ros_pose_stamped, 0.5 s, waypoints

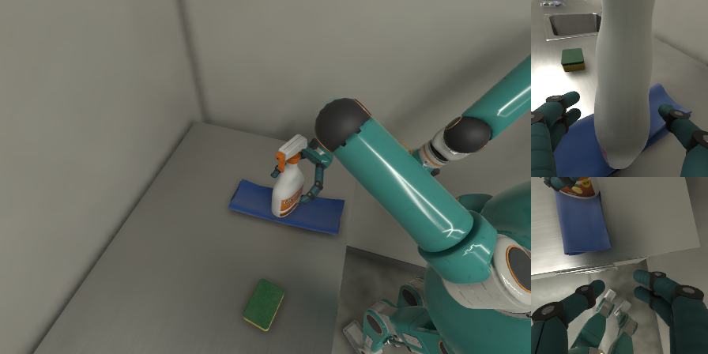R 311 143 1034, 29 23 -93, 62 -78 0, 34, tips 0 -26 145, 12 25 147, -12 25 146. L 435 348 1013, -23 85 -48, 97 26 1, 96, tips 0 57 146, 12 -56 147, -12 -56 147. Camera 81 613 1620, 54 -28 -79, -46 -89 0
right_pose: {position: {x: 0.3114, y: 0.1431, z: 1.0338}, orientation: {x: -0.927, y: -0.324, z: -0.179, w: 0.061}}
right_gripper: {position: 0.0343}
right_thumb: {thumb_x: 0.0000, thumb_y: -0.0265, thumb_z: 0.1453}
right_index: {index_x: 0.0115, index_y: 0.0247, index_z: 0.1466}
right_middle: {middle_x: -0.0115, middle_y: 0.0252, middle_z: 0.1465}
left_pose: {position: {x: 0.4351, y: 0.3478, z: 1.0127}, orientation: {x: -0.521, y: -0.684, z: -0.313, w: 0.403}}
left_gripper: {position: 0.0960}
left_thumb: {thumb_x: 0.0000, thumb_y: 0.0572, thumb_z: 0.1456}
left_index: {index_x: 0.0115, index_y: -0.0559, index_z: 0.1467}
left_middle: {middle_x: -0.0115, middle_y: -0.0560, middle_z: 0.1468}

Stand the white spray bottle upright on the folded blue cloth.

right_pose: {position: {x: 0.3114, y: 0.1431, z: 1.0339}, orientation: {x: -0.927, y: -0.324, z: -0.179, w: 0.061}}
right_gripper: {position: 0.0350}
right_thumb: {thumb_x: 0.0000, thumb_y: -0.0267, thumb_z: 0.1457}
right_index: {index_x: 0.0115, index_y: 0.0250, index_z: 0.1467}
right_middle: {middle_x: -0.0115, middle_y: 0.0257, middle_z: 0.1467}
left_pose: {position: {x: 0.4502, y: 0.2897, z: 1.0322}, orientation: {x: -0.521, y: -0.684, z: -0.313, w: 0.403}}
left_gripper: {position: 0.0969}
left_thumb: {thumb_x: 0.0000, thumb_y: 0.0574, thumb_z: 0.1453}
left_index: {index_x: 0.0115, index_y: -0.0559, index_z: 0.1466}
left_middle: {middle_x: -0.0115, middle_y: -0.0560, middle_z: 0.1467}
